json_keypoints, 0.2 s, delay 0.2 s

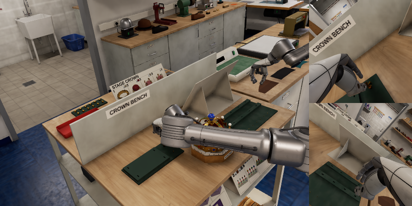R 572 -355 1101, 0 0 -100, 100 0 0, 20, tips 16 33 134, 26 69 136, 7 69 135, -11 44 71. L 787 190 936, 6 0 -100, -100 0 -6, 7, tips 16 -34 135, 17 -67 136, 7 -47 80, -11 -43 71. Base. Camera -81 898 1797, 68 -53 -50, -66 -74 -11
{"right": {"points": [572.1, -355.5, 1220.8, 551.6, -355.1, 1100.9, 591.6, -355.0, 1100.7], "thumb": [15.6, 32.5, 134.2], "index": [25.8, 68.7, 135.6], "middle": [6.9, 68.8, 135.1], "ring": [-10.7, 43.6, 71.2]}, "left": {"points": [780.1, 189.8, 1056.1, 773.4, 190.0, 935.5, 800.4, 189.9, 937.1], "thumb": [15.7, -33.7, 134.5], "index": [16.8, -66.9, 135.6], "middle": [6.7, -47.0, 80.2], "ring": [-10.6, -43.5, 71.5]}, "base": [0.0, 0.0, 0.000]}

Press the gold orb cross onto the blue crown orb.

{"right": {"points": [571.8, -355.6, 1220.6, 551.2, -355.1, 1100.7, 591.2, -355.1, 1100.5], "thumb": [16.0, 32.0, 134.2], "index": [25.8, 68.6, 135.6], "middle": [7.0, 69.1, 135.2], "ring": [-10.7, 43.6, 71.3]}, "left": {"points": [778.9, 190.9, 1035.3, 775.7, 191.2, 915.0, 795.7, 191.3, 916.1], "thumb": [16.2, -39.7, 133.0], "index": [17.3, -62.4, 134.1], "middle": [6.6, -46.9, 79.2], "ring": [-10.6, -43.5, 70.0]}}
